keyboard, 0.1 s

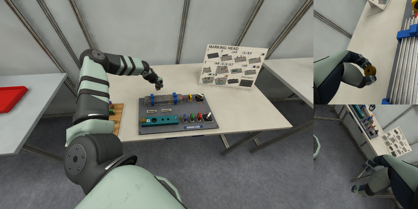R 543 470 -182, 0 100 0, -25 0 97, 51, tips 12 8 104, 20 71 105, 5 71 105, -8 34 56. L 12 563 599, 0 100 0, -48 0 -88, 21, tips 13 -22 104, 21 -56 105, 6 -55 105, -8 -36 47. Base. Head 40 52. Camera 653, 0 78 62, 100 0 0

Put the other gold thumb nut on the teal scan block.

L> d4 s10 q8 x15
